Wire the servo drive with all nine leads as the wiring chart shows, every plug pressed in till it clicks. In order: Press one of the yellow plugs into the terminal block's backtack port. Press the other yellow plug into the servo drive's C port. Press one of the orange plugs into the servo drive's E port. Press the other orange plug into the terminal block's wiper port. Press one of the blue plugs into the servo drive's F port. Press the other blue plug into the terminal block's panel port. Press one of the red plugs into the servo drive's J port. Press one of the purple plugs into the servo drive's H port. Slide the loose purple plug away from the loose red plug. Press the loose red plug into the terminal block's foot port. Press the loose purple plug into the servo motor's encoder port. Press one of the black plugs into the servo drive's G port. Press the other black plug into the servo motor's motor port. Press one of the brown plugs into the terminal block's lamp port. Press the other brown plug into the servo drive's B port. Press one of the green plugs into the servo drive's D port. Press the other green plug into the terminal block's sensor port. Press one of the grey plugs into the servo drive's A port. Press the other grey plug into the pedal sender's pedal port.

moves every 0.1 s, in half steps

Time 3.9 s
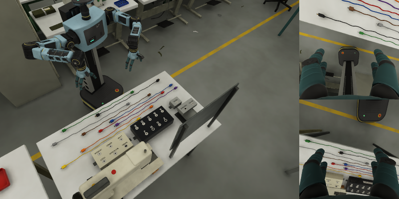C556 R409760457498600500557501582112t519434631i519566631m481566631r481434631e333708474 L488763507500600499439499421112t519566631i519434631m481434631r481566631e487726582

R498498504 L498498504
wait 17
Rt500501500i500499500m500499500r500501500
Rt500512500i500488500m500488500r500512500
hold
Rt500511499i500489499m500489499r500511499
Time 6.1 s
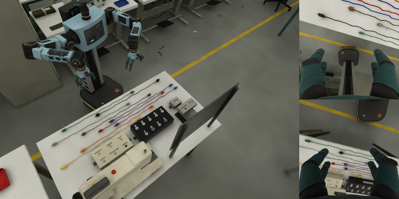C556 R409760457498600500557501582094t519445631i519555632m481555632r481445632e333708474 L488763507500600499439499421112t519566631i519434631m481434631r481566631e487726582

Rt500511499i500490499m500490499r500510499
Rt500512500i500489500m500489500r500511500
Rt500513500i500488500m500488500r500512500
Rt500513500i500488500m500488500r500512500
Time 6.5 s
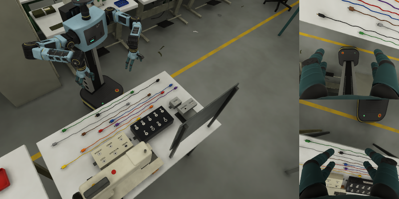C556 R409760457498600500557501582067t519460631i519543631m481543631r481457631e333708474 L488763507500600499439499421112t519566631i519434631m481434631r481566631e487726582

Rt500512500i500488500m500488500r500512500
Rt500512500i500488500m500488500r500512500
Rt500511500i500488500m500488500r500512500
Rt500505500i500488500m500488500r500512500
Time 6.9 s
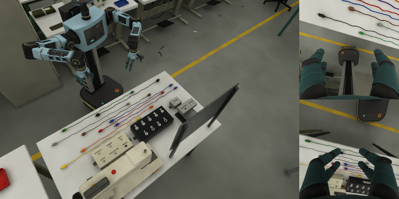C556 R409760457498600500557501582038t519474631i519529631m481529631r481471631e333708474 L488763507500600499439499421112t519566631i519434631m481434631r481566631e487726582

Rt500504500i500495500m500495500r500505500
Rt500501500i500498500m500498500r500502500
Rt500507498i500491497m500491497r500509497
Rt500501499i500497499m500497499r500503499
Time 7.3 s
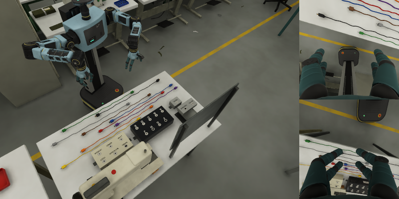C556 R409760457498600500557501582026t519479630i519522630m481522630r481478630e333708474 L488763507500600499439499421112t519566631i519434631m481434631r481566631e487726582

Rt500506498i500489497m500489497r500511497
Rt500498501i500502501m500502501r500498501
hold
hold
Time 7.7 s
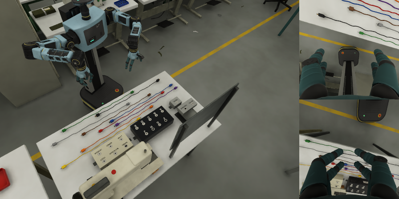C556 R409760457498600500557501582027t519478631i519521630m481521630r481479630e333708474 L488763507500600499439499421112t519566631i519434631m481434631r481566631e487726582

hold
hold
R500498504
R499498506
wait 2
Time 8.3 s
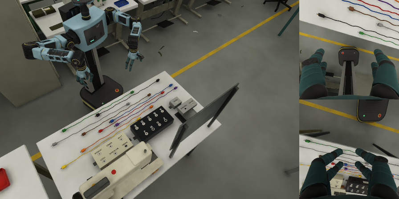C556 R409760458498600500557501582028t519478631i519522631m481522631r481478631e333708474 L488763507500600499439499421112t519566631i519434631m481434631r481566631e487726582

R498498504
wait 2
Rt500488500i500512500
Rt500471500i500518501
Rt500474501i500518501
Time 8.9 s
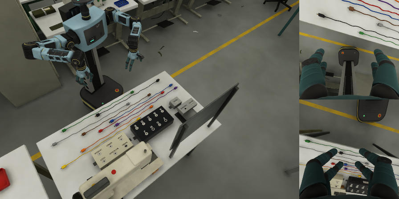C556 R409760458498600500557501582059t519459632i519534632m481522631r481478631e333708474 L488763507500600499439499421112t519566631i519434631m481434631r481566631e487726582

Rt500475498i500518499
Rt500474494i500518498
Rt500475492i500518497
Rt500480492i500518496
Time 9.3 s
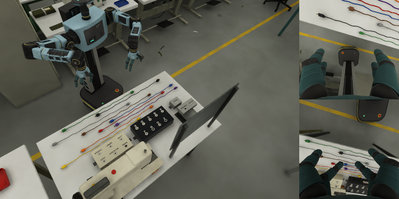C556 R409760458498600500557501582105t519431627i519552630m481522631r481478631e333708474 L488763507500600499439499421112t519566631i519434631m481434631r481566631e487726582

Rt500485493i500516495
Rt500489494i500513496
Rt500491495i500509497
Rt500492495i500507498
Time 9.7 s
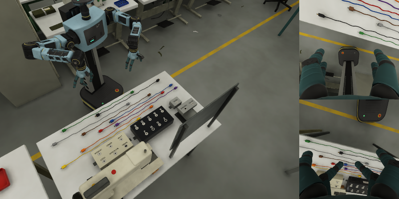C556 R409760458498600500557501582112t519413618i519570625m481522631r481478631e333708474 L488763507500600499439499421112t519566631i519434631m481434631r481566631e487726582

Rt500494496i500506499
Ri500505499
Ri500505498
Ri500506498
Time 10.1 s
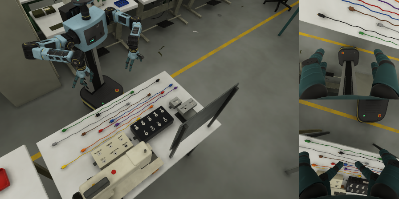C556 R409760458498600500557501582112t519408615i519576624m481522631r481478631e333708474 L488763507500600499439499421112t519566631i519434631m481434631r481566631e487726582

hold
Ri500505498
Ri500505497
Ri500505497
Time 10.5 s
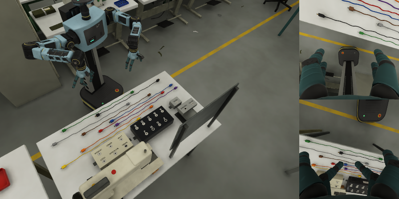C556 R409760458498600500557501582112t519408615i519582621m481522631r481478631e333708474 L488763507500600499439499421112t519566631i519434631m481434631r481566631e487726582

Rt500501501i500503499m500502501r500498501
Rt500506505i500498502m500511503r500489503
Rt500515511i500489507m500527503r500473503
Rt500521513i500484509m500537500r500463500
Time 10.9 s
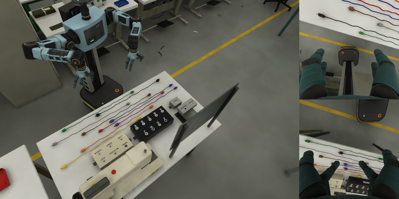C556 R409760458498600500557501582112t519418623i519579624m481539634r481461634e333708474 L488763507500600499439499421112t519566631i519434631m481434631r481566631e487726582

Rt500519510i500485508m500533497r500467497
Rt500512506
Ri500495503
Rm500504499r500496499
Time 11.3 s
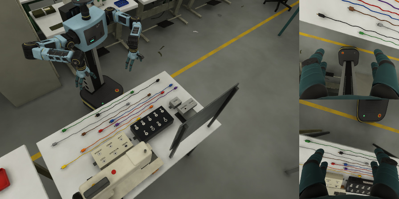C556 R409760458498600500557501582112t519434631i519567631m481565631r481435631e333708474 L488763507500600499439499421112t519566631i519434631m481434631r481566631e487726582

hold
Rt500511500i500488500m500489500r500511500
Rt500512500i500488500m500488500r500512500
Rt500511500i500489500m500489500r500511500
Rt500511500i500489500m500489500r500511500
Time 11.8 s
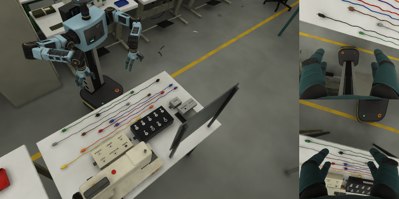C556 R409760458498600500557501582093t519446631i519555631m481555631r481445631e333708474 L488763507500600499439499421112t519566631i519434631m481434631r481566631e487726582

Rt500511498i500489500m500489499r500511499
Rt500511494i500489496m500489495r500511495
Rt500513486i500489490m500488488r500512488
Rt500515483i500484483m500484482r500516482
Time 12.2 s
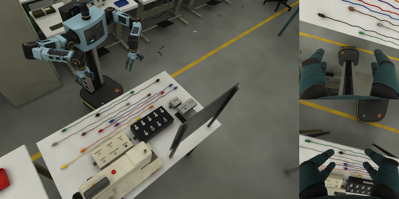C556 R409760458498600500557501582064t519461625i519542628m481541627r481459627e333708474 L488763507500600499439499421112t519566631i519434631m481434631r481566631e487726582

Rt500512486i500486484m500486485r500514485
Rt500509491i500489488m500490489r500510489
Rt500508495i500492492m500491493r500509493
Rt500508498i500492495m500492496r500508496
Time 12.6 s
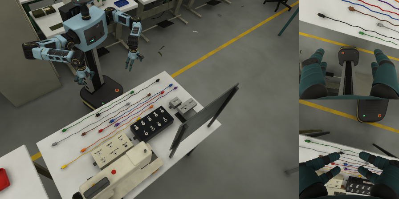C556 R409760458498600500557501582035t519476610i519526612m481526611r481474611e333708474 L488763507500600499439499421112t519566631i519434631m481434631r481566631e487726582

Rt500503499i500493497m500495498r500505498
Rt500503500i500498499m500496499r500504499
Rt500501499i500498499m500498499r500502499
Rt500504498i500496497m500495497r500505497
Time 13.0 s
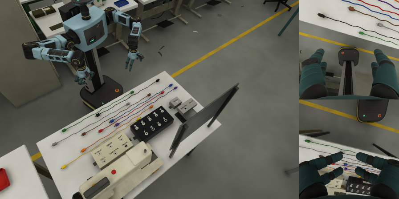C556 R409760458498600500557501582024t519481609i519521609m481520609r481480609e333708474 L488763507500600499439499421112t519566631i519434631m481434631r481566631e487726582

Rt500501499i500498499m500498499r500502499
Rt500503499i500496498m500496498r500504498
Rt500499501i500500501m500501501r500499501
hold
Ri500501502m500502502r500498502
hold
Rm500494503r500506503
Rm500494503r500506503
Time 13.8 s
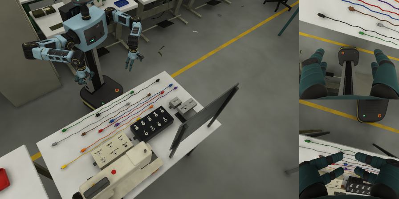C556 R409760458498600500557501582021t519481609i519519609m481518610r481482610e333708474 L488763507500600499439499421112t519566631i519434631m481434631r481566631e487726582

Rm500494503r500506503
Rm500494503r500506503
Rm500494503r500506503
Rm500494502r500506502
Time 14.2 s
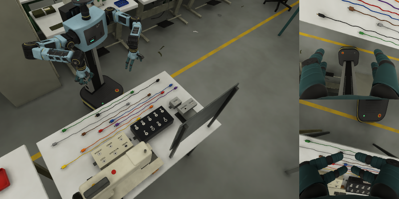C556 R409760458498600500557501582021t519481609i519519609m481510614r481490614e333708474 L488763507500600499439499421112t519566631i519434631m481434631r481566631e487726582

Rm500495503r500505503
Rm500498503r500502503
Rm500500504r500500504
Rm500502504r500498504
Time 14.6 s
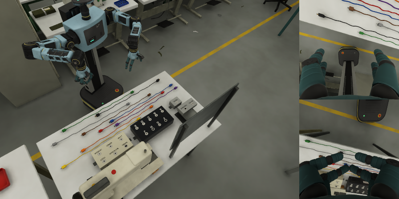C556 R409760458498600500557501582021t519481609i519519609m481507617r481493617e333708474 L488763507500600499439499421112t519566631i519434631m481434631r481566631e487726582

Rm500503504r500497504
Rm500504504r500496504
Rm500504504r500496504
Rm500504504r500496504
Rm500504504r500496504
Rm500504504r500496504
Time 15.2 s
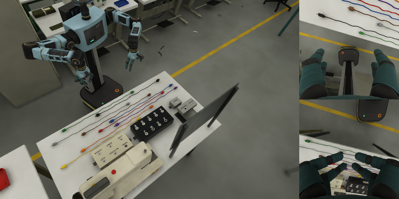C556 R409760458498600500557501582021t519481609i519519609m481515626r481485626e333708474 L488763507500600499439499421112t519566631i519434631m481434631r481566631e487726582

Rm500504504r500496504
Rm500505504r500495504
Rm500505503r500495503
Rm500505503r500495503
hold
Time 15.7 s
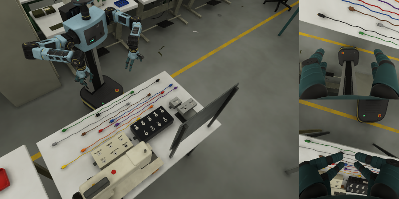C556 R409760458498600500557501582021t519481609i519519609m481521631r481479631e333708474 L488763507500600499439499421112t519566631i519434631m481434631r481566631e487726582

Rm500502501r500498501
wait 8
B501500500
B506501498
L501500503 B512502495
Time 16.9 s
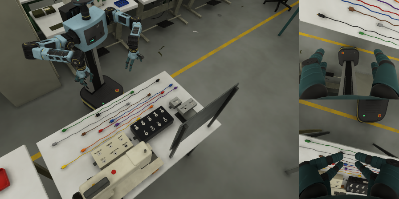C556 R409760457499600500557501582021t519481609i519519609m481522631r481478631e334708474 L488762507500600499439499421112t519566631i519434631m481434631r481566631e488726581

B519503492
B526503490
B533504488
B538505486
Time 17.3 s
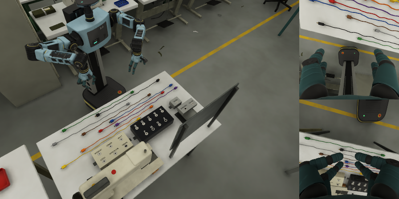C556 R415760451498600500559501581021t519481609i519519609m481522631r481478631e341708470 L496763498500600499436499423112t519566631i519434631m481434631r481566631e497726573

B543505484
B547505482
B550506481
B553507480
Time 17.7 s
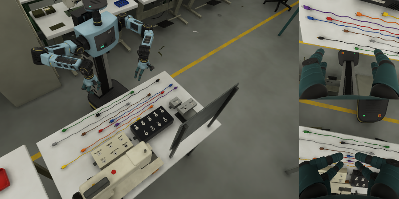C556 R426760439498600500563501577021t519481609i519519609m481522631r481478631e352708462 L509763482500600499432499426112t519566631i519434631m481434631r481566631e514726556

B555507479
B557507478
B557506478
B556506479
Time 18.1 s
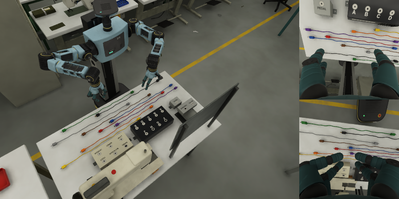C556 R436760426498600500568501574021t519481609i519519609m481522631r481478631e365708452 L521763464500600499428499430112t519566631i519434631m481434631r481566631e533726535

B554507479
B552507480
B549506482
B545505483
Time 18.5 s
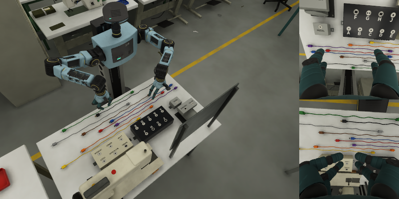C556 R447760409498600501573501569021t519481609i519519609m481522631r481478631e376708441 L535763441500600499423499436112t519566631i519434631m481434631r481566631e550726514

B540505484
B534505487
B529504489
B523503491
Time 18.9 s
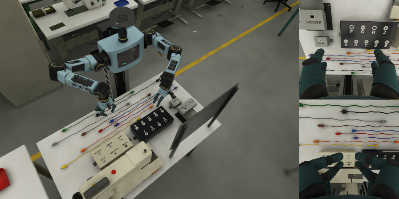C556 R453760399498600501576501566021t519481609i519519609m481522631r481478631e384708434 L542763427500600499421499439112t519566631i519434631m481434631r481566631e560725500

B516502494
B509501497
hold
hold
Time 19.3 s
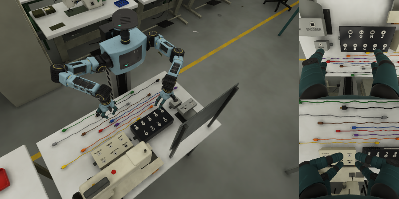C556 R455760395498600501576501565021t519481609i519519609m481522631r481478631e386708431 L544763422500600499420499440112t519566631i519434631m481434631r481566631e563725495

hold
hold
hold
hold
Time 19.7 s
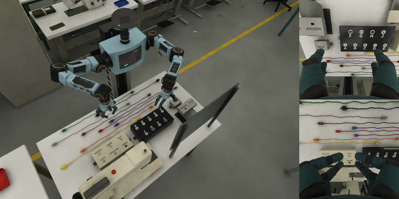C556 R455760396498600501576501565021t519481609i519519609m481522631r481478631e386708431 L544763423500600499420499440112t519566631i519434631m481434631r481566631e563726495

hold
hold
L505498513500494500500
L511498523500488500500
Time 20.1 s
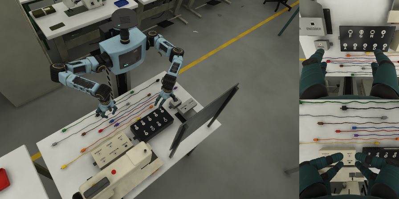C556 R455760396498600501576501565021t519481609i519519609m481522631r481478631e386708431 L544763423500600499421499439112t519566631i519434631m481434631r481566631e563726495

L521496536500480500500e533496529
L525496549500474500500e543488540
L531496561500468500500
L534496569500464500500
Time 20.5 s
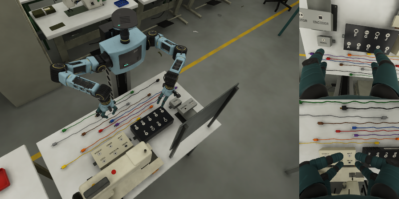C556 R455760396498600501576501565021t519481609i519519609m481522631r481478631e386708431 L548762429500600499429499429112t519566631i519434631m481434631r481566631e570724502

L538496571502460501500
L538494571502460501500e546492561
L539496573502460501500e542484566
L538496575502460501500
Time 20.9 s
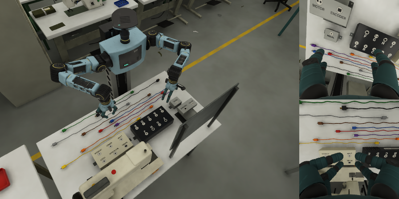C556 R455760396499600501576501565021t519481609i519519609m481522631r481478631e386708431 L555762441500600498447499415112t519566631i519434631m481434631r481566631e579723512

L540496576502458501500
L538494575502458501500
L538494575502460501500
L536494574502460501500
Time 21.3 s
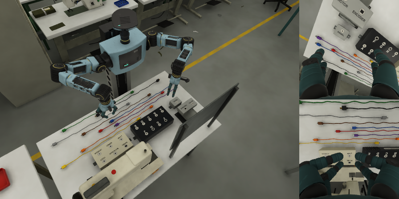C556 R455760396499600501576501565021t519481609i519519609m481522631r481478631e386708431 L561761453501600498468499405112t519566631i519434631m481434631r481566631e585723524

L536494574502460501500
L536494574502458501500
L536496574502458501500
L536496574502458501500
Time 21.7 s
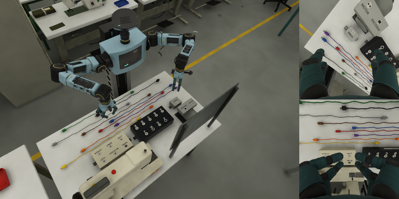C556 R455760396499600501576501565021t519481609i519519609m481522631r481478631e386708431 L567760464501600499492499400112t519566631i519434631m481434631r481566631e589724536

L534496573500460500500
L532496573500460500500
L531494572502460501500
L531494572502460501500
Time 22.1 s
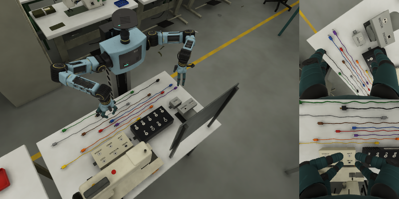C556 R455760396498600501576501565021t519481609i519519609m481522631r481478631e386708431 L573760476501600498515498401112t519566631i519434631m481434631r481566631e590725548

L531494574502458501500e497502572
L531496574503458499500
L531496576503460499500
L528496573502460501500
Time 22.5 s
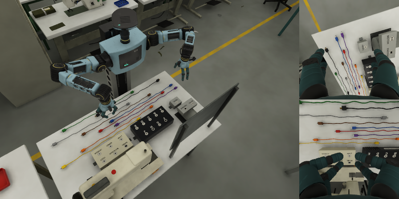C556 R455760396498600501576501565021t519481609i519519609m481522631r481478631e386708431 L578759488501600499538499407112t519566631i519434631m481434631r481566631e590726561

L526494567500462500500
L524496562500466500500
L518498551502472501500
L515498538502478501500
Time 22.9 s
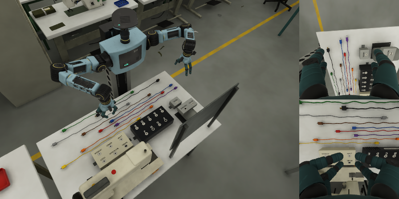C556 R455760396498600501576501565021t519481609i519519609m481522631r481478631e386708431 L582758499501600499555499417112t519566631i519434631m481434631r481566631e588728571

L510498522
hold
L500500504
hold
hold
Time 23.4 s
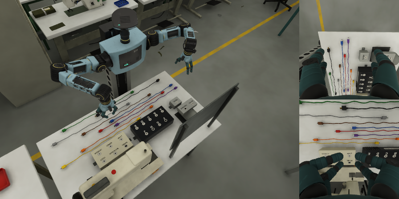C556 R455760396498600501576501565021t519481609i519519609m481522631r481478631e386708431 L583758501501600500560499420112t519566631i519434631m481434631r481566631e587728573

hold
hold
L498498504
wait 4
R497500501500502500500
R490504498501506498500
R482510496503512495500e484518506
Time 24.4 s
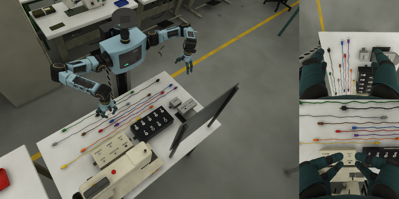C556 R455760396498600501577501564021t519481609i519519609m481522631r481478631e386708431 L583758501501600500560499420112t519566631i519434631m481434631r481566631e587728574

R474516494504518491500
R469526495507522490500e471540511
R472536498509526486500e470552508
R481546502512526484500
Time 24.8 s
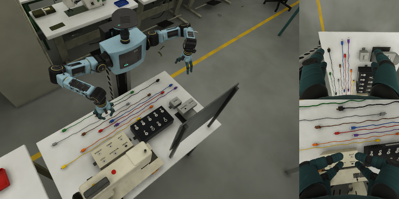C556 R451763395504600503583495556021t519481609i519519609m481522631r481478631e381715433 L583758501501600500560499420112t519566631i519434631m481434631r481566631e587729574

R497556507515526483500e477578498
R518564517519520482500e490588489
R543568527521514483500
R569566537520508485500e523602464
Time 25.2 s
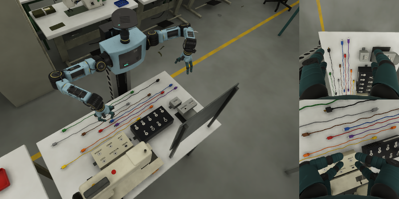C556 R453774396516598513589480542021t519481609i519519609m481522631r481478631e378729432 L583758501501600500560499420112t519566631i519434631m481434631r481566631e587729573

R592558545517500488500e545602455
R611546556512492493500e563574446
R621536563507484499500e579548440
R621524568501478503500e593524438
